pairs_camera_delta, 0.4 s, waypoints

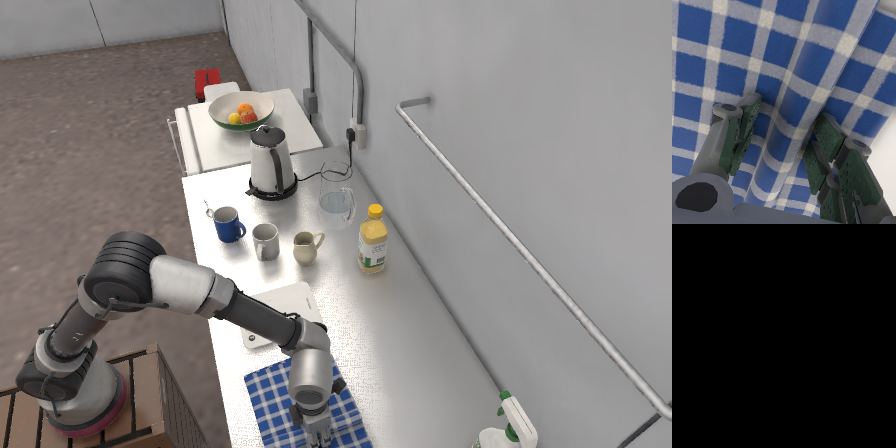R -49 470 1036, 0 72 70, 38 65 -66, 53. Camera 1981, 0 -71 -70

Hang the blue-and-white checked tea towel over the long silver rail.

position x=-2 y=+4 z=+4 rotation rx=-0.4 ry=+0.0 rz=+0.1 grip=-17
